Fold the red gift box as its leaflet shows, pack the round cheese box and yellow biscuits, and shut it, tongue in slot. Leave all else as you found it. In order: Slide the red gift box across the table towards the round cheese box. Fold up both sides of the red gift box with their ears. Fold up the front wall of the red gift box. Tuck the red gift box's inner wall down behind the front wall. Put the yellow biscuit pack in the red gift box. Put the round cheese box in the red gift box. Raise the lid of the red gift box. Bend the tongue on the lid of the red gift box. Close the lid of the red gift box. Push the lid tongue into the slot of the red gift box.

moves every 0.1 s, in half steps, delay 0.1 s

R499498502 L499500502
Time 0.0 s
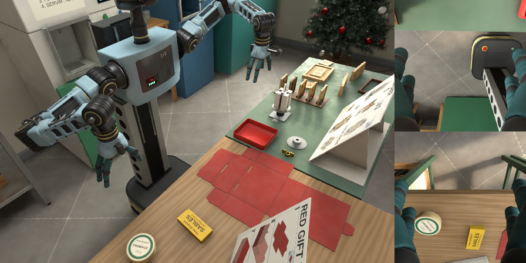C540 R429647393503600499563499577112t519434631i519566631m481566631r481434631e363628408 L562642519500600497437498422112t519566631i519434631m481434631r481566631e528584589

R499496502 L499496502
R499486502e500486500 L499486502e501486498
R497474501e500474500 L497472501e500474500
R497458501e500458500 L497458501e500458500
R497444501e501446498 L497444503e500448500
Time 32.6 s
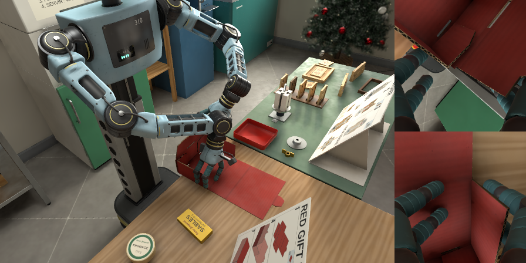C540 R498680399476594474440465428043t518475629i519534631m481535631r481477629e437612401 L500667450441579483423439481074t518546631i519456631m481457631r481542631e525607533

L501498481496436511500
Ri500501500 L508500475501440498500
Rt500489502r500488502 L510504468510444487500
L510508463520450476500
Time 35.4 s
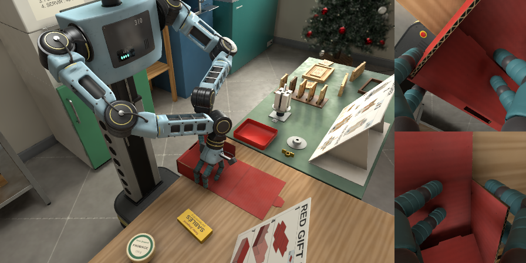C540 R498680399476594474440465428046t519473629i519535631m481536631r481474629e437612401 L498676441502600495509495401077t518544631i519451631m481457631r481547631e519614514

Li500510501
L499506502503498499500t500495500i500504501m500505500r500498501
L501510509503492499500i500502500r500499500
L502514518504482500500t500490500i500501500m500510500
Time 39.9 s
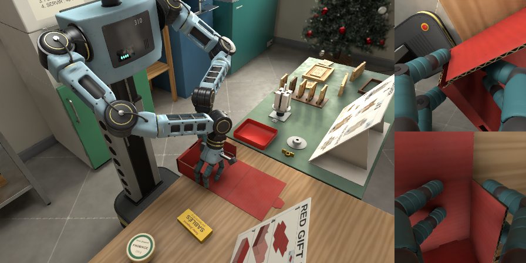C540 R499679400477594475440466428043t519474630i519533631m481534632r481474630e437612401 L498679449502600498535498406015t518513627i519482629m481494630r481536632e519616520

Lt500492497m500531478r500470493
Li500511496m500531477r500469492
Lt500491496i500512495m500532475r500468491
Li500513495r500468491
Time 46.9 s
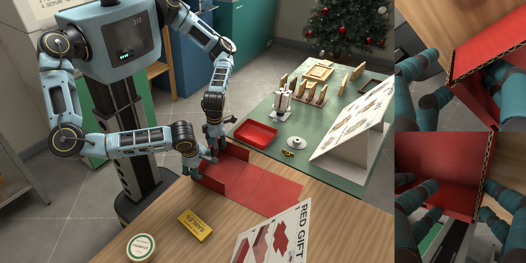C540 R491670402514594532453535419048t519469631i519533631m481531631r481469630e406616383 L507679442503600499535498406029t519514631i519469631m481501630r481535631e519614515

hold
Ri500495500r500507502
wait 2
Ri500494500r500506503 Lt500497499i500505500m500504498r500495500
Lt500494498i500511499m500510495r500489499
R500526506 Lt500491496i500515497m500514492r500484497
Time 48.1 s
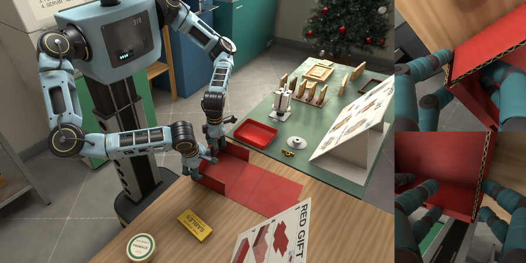C540 R491669402514594532453535419046t519469631i519531631m481531631r481469631e406616383 L507679442503600499535498406010t518510629i519484628m481503630r481531631e519615515

Lt500494498i500503499m500517489r500483496
Lt500496499i500500501m500515491r500485497
Lt500497499i500499501r500487497
Lm500515491
Li500501499
Ri500496499 Lt501497499
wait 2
R500518504r500506501 Lt500498499
R497506501 Li500501500m500511493r500491498
R494490498 Lt500499500i500501500m500504498r500497500
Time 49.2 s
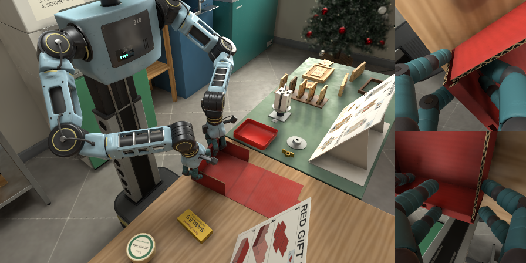C540 R491669402514594532453535419046t519469631i519531631m481531631r481469631e406616383 L507679442503600499535498406010t518509629i519483628m481502630r481531631e519615515

R491476495 L504496501t500501500i500499500m500499500r500501500
R488460491 L504492501t500503500i500497500m500497500r500503500
R487450489i500501500r500502500 L502488501t500501500i500499500m500500499r500501500
R487450489i500503501r500497499 L500484500t500502500i500498500m500498500r500502500
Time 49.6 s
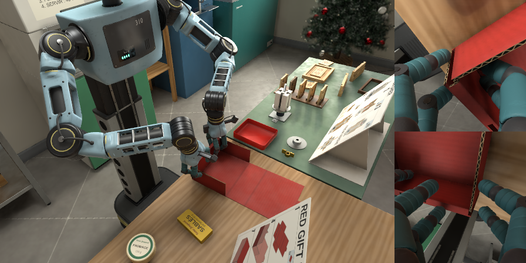C540 R490666401513595529453532418043t519469631i519528631m481531631r481474632e405615382 L508679442502600499535498406014t518511629i519481628m481500630r481533631e519614515

R489458489r500495499 L500486500t500512501i500490501m500484500r500509500
R494474493 L500490500t500518501i500485502m500467500r500513500
Lt500514501i500487502m500472500r500509500
Ri500501500 Li500495502m500483500r500501500
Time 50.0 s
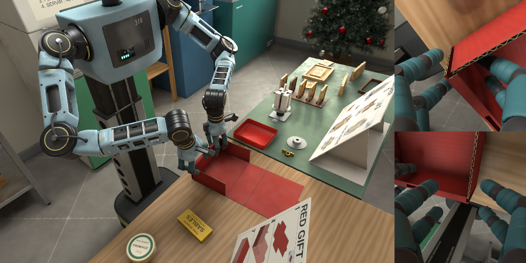C540 R489660399513595528453531418046t519469631i519530631m481531631r481469632e404612380 L508677442503600499535498406037t518525630i519472630m481481631r481542631e519614515

Li500502501m500495500r500494500
Lr500491500
Lr500489500
Li500501500r500490500
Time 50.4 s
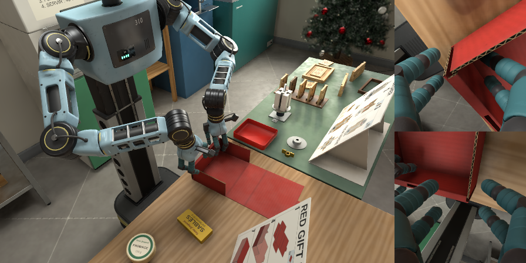C540 R489659399513595528453531418046t519469631i519531631m481531631r481469632e404612379 L508677441503600499535498406041t518528631i519471631m481471631r481537631e520614515

hold
L497498501
L495498502
R499500502
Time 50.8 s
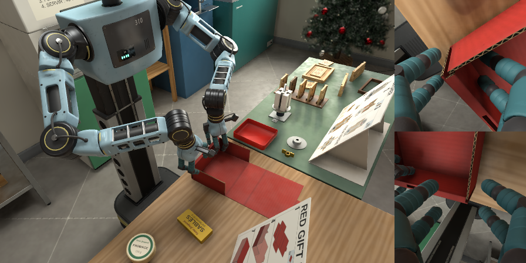C540 R489659399513595529453531418046t519469631i519531631m481531631r481469632e404612379 L508677441503600499535498406041t518528631i519471631m481471631r481530631e519614515

hold
hold
hold
R482500486495506502500t500497500i500503500m500503500r500497500 L503482499t500504500i500496500m500496500r500503500
R462500470491512507500t500495500i500506500m500505500r500494500 L505462498t500505500i500495500m500495500r500504500
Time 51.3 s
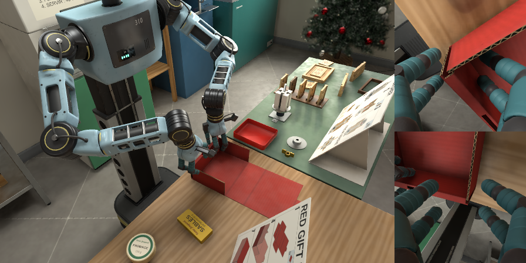C540 R489659399513595528453531418046t519469631i519531631m481531631r481469632e404612380 L508677441503600499535498406041t518528631i519471631m481471631r481530631e519614515

R447500456487516510500t500495500m500506500 L506434496i500496500m500496500
R438502450485518511500t500495500i500505500m500505500r500495500 L503416497t500504500i500496500m500496500r500503500
R437502447484520513500t500495500i500505500m500505500r500495500 L503414499i500498500m500498500r500502500
R437504447484520513500t500495500i500506500m500506500r500494500 L509420499497500501500t500505500i500495500m500495500r500505500
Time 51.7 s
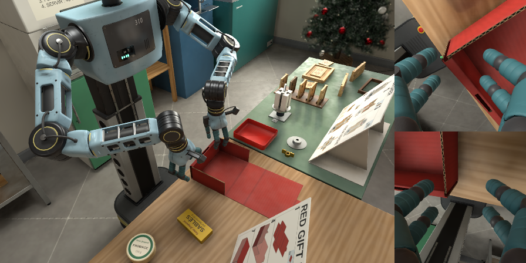C540 R481659392511597521444523420058t519463631i519537631m481537631r481463632e398610377 L509667441503600499535498406051t518534631i519467631m481467631r481533631e521611515

R438502450483520515500t500495500i500506500m500506500r500494500 L528438494490496505500r500505500
R438502450484520513500t500495500i500506500m500506500r500494500 L555454485477490510500t500505500i500494500m500494500r500506500
R439502448484520513500t500495500i500506500m500506500r500494500 L594468472457482517500t500508500i500492500m500492500r500509500
R439502448484520513500t500494500i500506500m500506500r500494500 L631474461437474523500t500505500i500494500m500494500r500505500
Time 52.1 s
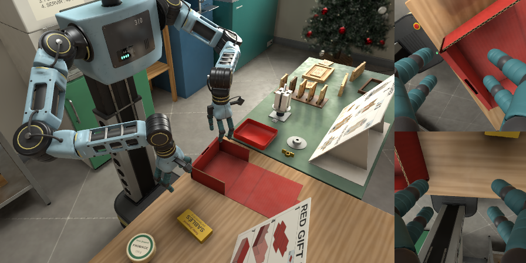C540 R471660383505599512434512426071t519457631i519543632m481543631r481457632e391607375 L514657439500600491538492408061t518539631i519462631m481462631r481538631e524607517

R439502448485520516500t500494500i500506500m500506500r500494500 L672480451417464530500t500513500i500487500m500487500r500513500
R442502451486518514500 L697484446405460534500t500505500i500495500m500495500r500505500
R456502465489514511500 L692490453409460529500t500513500i500487500m500487500r500513500
Rr500499499 L665496463423464521500
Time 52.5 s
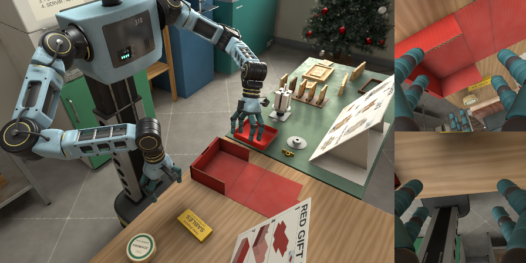C540 R461660375499600503426502432083t519450631i519549632m481549632r481451632e385604374 L538655430488586451556466425081t518549631i519452631m481452631r481548631e525608528

R488500491 L609500478448474512500
L559502491
hold
hold
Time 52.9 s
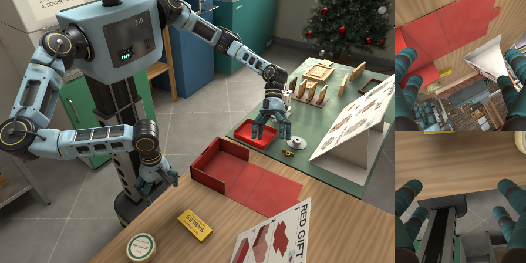C540 R459660373497600502425499434083t519450631i519550632m481550631r481450631e383603373 L556655426489569428568452444098t518558631i519443631m481444631r481556631e522611529

hold
hold
L499498502500498500500 B501500500
B507498503
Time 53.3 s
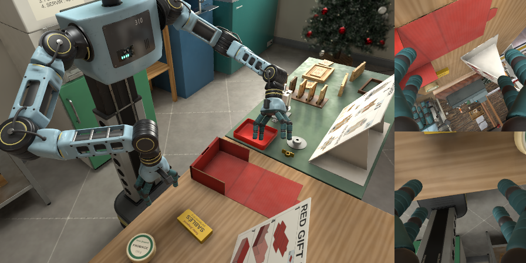C540 R459660373497600502425499434083t519450631i519550632m481550631r481450631e383603373 L556655426490568427568452446098t518558631i519443631m481443631r481557631e522611529

B518496507
L501502498 B531493511
B540491514
B544490516
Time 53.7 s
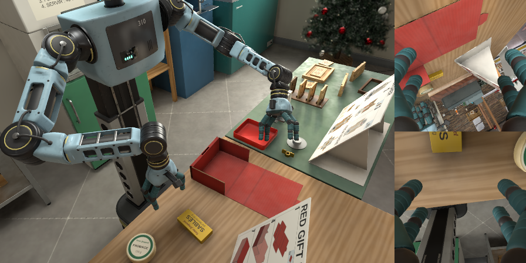C540 R467659368497600501426499432083t519450631i519550632m481550631r481450631e390603367 L563654423493568427570451448098t518558631i519443631m481443631r481557631e526611525

B542491515
B536492513
B525494509
B512497505
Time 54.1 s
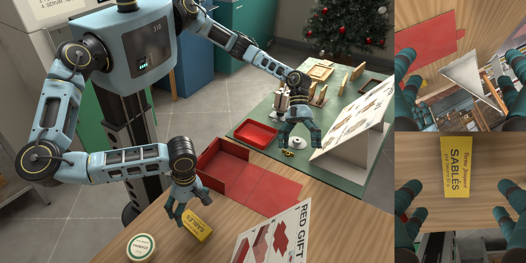C540 R484660355497600502429499429083t519450631i519550632m481550631r481450631e406603352 L578656414495568427572452451098t518558631i519443631m481443631r481557631e536611516

hold
R495496507
hold
hold
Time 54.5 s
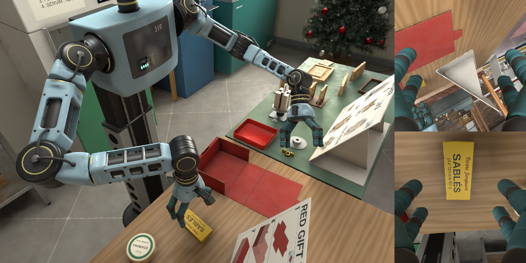C540 R485660355497600501430499429083t519450631i519550632m481550631r481450631e409603349 L578655415496568427572451451098t518558631i519443631m481443631r481557631e537611515

hold
hold
hold
hold
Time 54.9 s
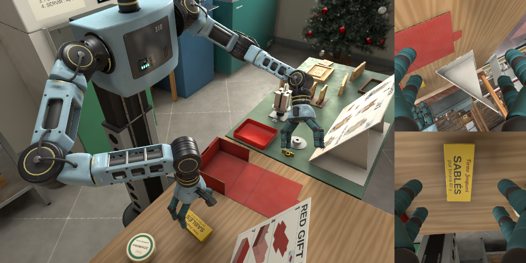C540 R485660355497600501430499429083t519450631i519550632m481550631r481450631e410603350 L579655414496568427573452451098t518558631i519443631m481443631r481557631e537611515

hold
hold
hold
R499536502500502500500
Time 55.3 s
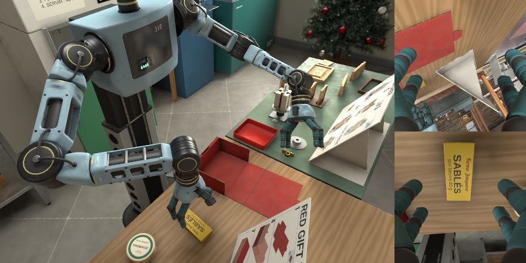C540 R485660355497600501430499429083t519450631i519550632m481550631r481450631e409603350 L578655415496568427573452451098t518558631i519443631m481443631r481557631e537611515

R499572504500504500500
R498596506
R498596506498504499500
R497586503
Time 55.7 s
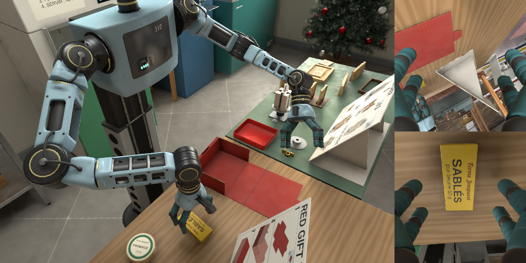C540 R485670355497600502428499430084t519450631i519550632m481550631r481450631e410606351 L578655415496568427573452451098t518558631i519443631m481443631r481557631e537611515

R497572503t500505499i500496499m500495499r500507500
R497550503t500511499i500490499m500489499r500513500
R497528503501500498500t500511500i500489500m500489500
Rt500513500i500488500m500488500r500513500
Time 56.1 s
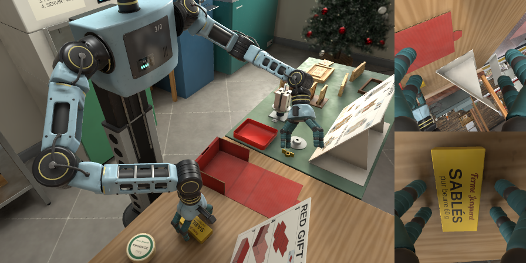C540 R485681355497600501428498431071t519457631i519544631m481544631r481458631e412610353 L578655415496568427573452451098t518558631i519443631m481443631r481557631e537611515

Rt500513500i500488500m500488500r500512500
Rt500512500i500488500m500488500r500512500
Rt500507500i500488500m500488500r500510500
Rt500502499i500496499m500495499r500504499
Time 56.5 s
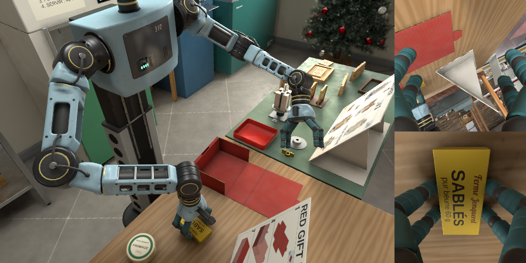C540 R485682355497600502428499431046t519470631i519533632m481532631r481470631e411610354 L578655415496568427573452451098t518558631i519443631m481443631r481557631e537611515

Rt500507498i500488497m500488497r500511497
Rt500512497i500481495m500481495r500519495
Rt500513497i500481495m500480495r500520495
R499496502
R499486502
R497444501
R498400499
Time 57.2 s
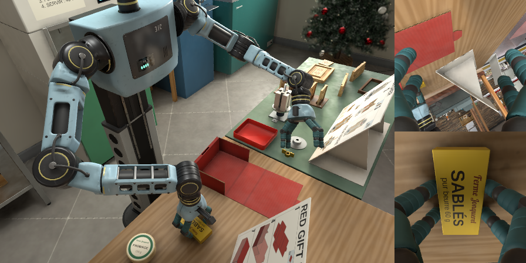C540 R485681355497600502428499431044t519471630i519531631m481531631r481470631e411610354 L578655415496568427573452451098t518558631i519443631m481443631r481557631e537611515

R497372501
R499372504
R502402516499498502500
R513440533499496502500
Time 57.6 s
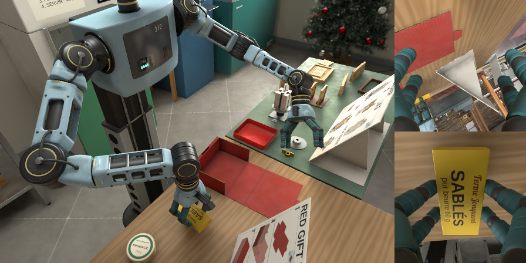C540 R485663356498600501428499431044t519471630i519531631m481531631r481470631e409604350 L578655415496568427573452451098t518558631i519443631m481443631r481557631e537611515

R526470566501492503500
R543484598502490501500
R559490639502484501500
R572492672500482500500
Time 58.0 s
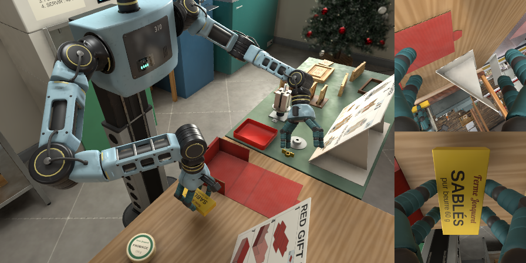C540 R490658366497600501431499428044t519471630i519531631m481531631r481470631e414605351 L578655414496568427573452451098t518558631i519443631m481443631r481557631e537611515

R582496702500478500500
R587496712500476500500
R568496673501480498500
R544494614e579520561
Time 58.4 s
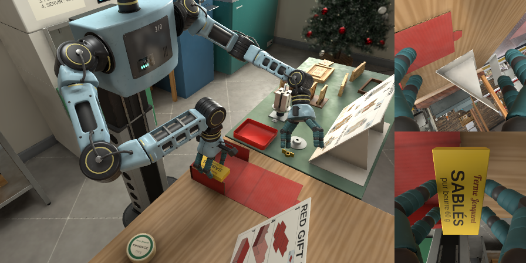C540 R502657392496600501438499421044t519471630i519531631m481531631r481470631e435613360 L578655415496568427573452451098t518558631i519443631m481443631r481557631e537611515

R518496559501494498500
hold
hold
hold
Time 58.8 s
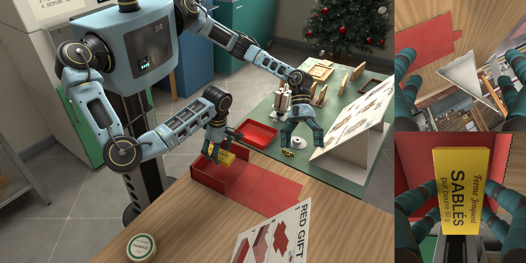C540 R507657407497600501443499418044t519471630i519531631m481531631r481470631e445615367 L578655415496568427573452451098t518558631i519443631m481443631r481557631e537611515

hold
R500540500
R500580500
R498604499500498500500
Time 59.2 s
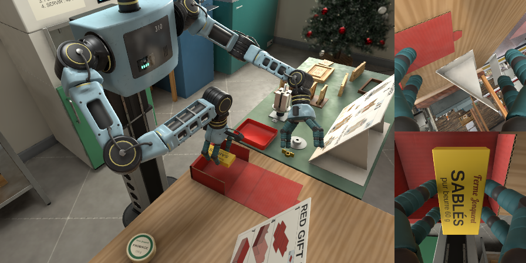C540 R508660407497600501443499418044t519471630i519531631m481531631r481470631e444616368 L579655415496568427573452451098t518558631i519443631m481443631r481557631e537611515

R498602499
R496588499
R496570499
R498550499
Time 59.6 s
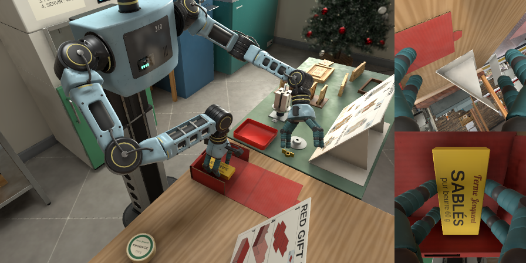C540 R508674407496600501443499418044t519471630i519531631m481531631r481470631e443619370 L578655415496568427573452451098t518558631i519443631m481443631r481557631e537611515

R497536501t500509498i500486497m500485497r500515496
R499520502t500503499i500495499m500495499r500505499
R499510504t500499500i500501500m500501500r500499500
R500500504t500497500i500503500m500503500r500497500
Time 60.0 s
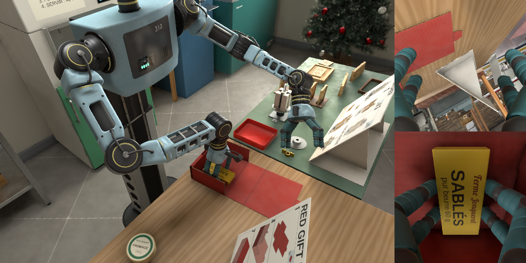C540 R508681407497600501443499418046t519470630i519532631m481532631r481470631e442620371 L578655415496568427573452451098t518558631i519443631m481443631r481557631e537611515

R500488504t500495500i500505500m500505500r500495500
R501452503t500492500i500507500m500507500r500492500
R501410503i500505500m500505500r500494500
R499378502t500497500i500502500m500502500e515476482
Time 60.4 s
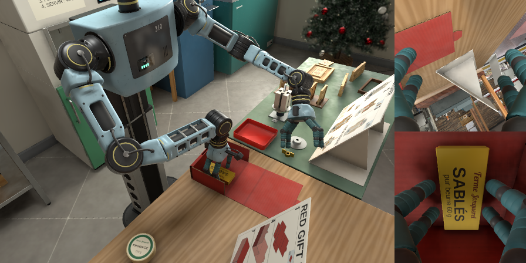C540 R508679408497600501443499418055t519465630i519536631m481536631r481465631e443620371 L578655415496568427573452451098t518558631i519443631m481443631r481557631e537611515

R497372503m500501500
R494400498500502500500
R490440492499504502500t500498501i500501500m500502500r500498500
R479472477499512502500
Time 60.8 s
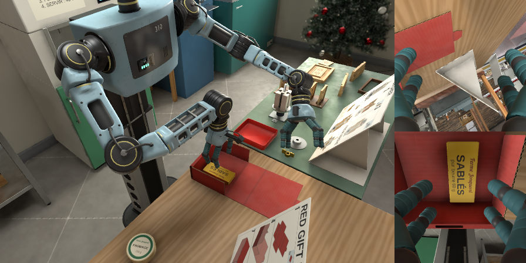C540 R508660408498600501443500418061t519462630i519539631m481539631r481462631e444616368 L578655415496568427573452451098t518558631i519443631m481443631r481557631e537611515

R465490458499520502500t500496500i500504500m500504500r500496500
R445496438500530500500
R429500419500538500500t500495500i500506500m500506500r500494500
R410502400500548500500t500495500i500505500m500505500r500495500
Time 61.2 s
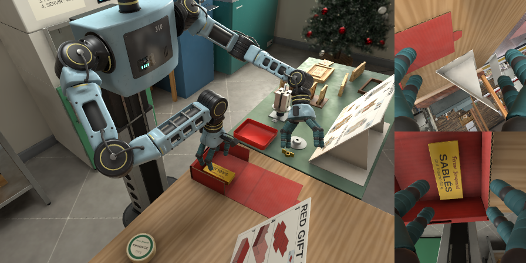C540 R503658401498600501434499425067t519458631i519542631m481542631r481458631e440616364 L579655415496568427573452451098t518558631i519443631m481443631r481557631e537611515

R397502385499558502500t500495500i500505500m500505500r500495500
R383504366499568502500t500494500i500507500m500507500r500493500e345462450
R369506350499576502500
R356506334499584502500t500491500i500509500m500509500r500491500
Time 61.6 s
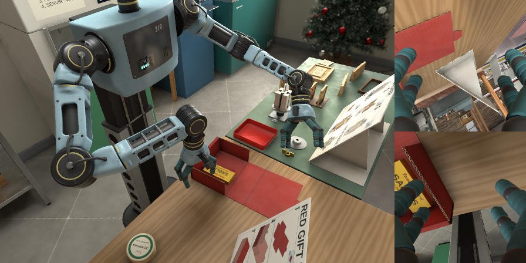C540 R486658383498600502414500450080t519451631i519548631m481548631r481452631e420612356 L578655415496568427573452451098t518558631i519443631m481443631r481557631e537611515

R344508321499590502500t500495500i500505500m500505500r500495500
R334510309499596502500t500489500i500511500m500511500r500489500
R332510308499596502500t500495500i500506500m500506500r500494500
R367504345497576501500t500493500i500508500m500508500r500492500
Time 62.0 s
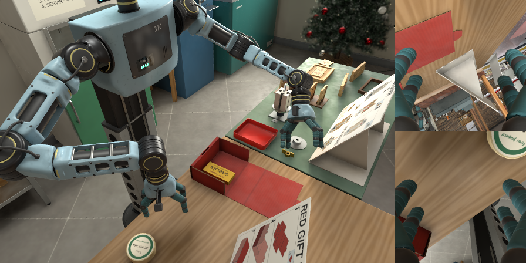C540 R460661355499600504400499497099t519441631i519557631m481557631r481443631e391595350 L578655415496568427572452451098t518558631i519443631m481443631r481557631e537611515

R411500397496550500500
R454498448497526501500
R478498479
hold
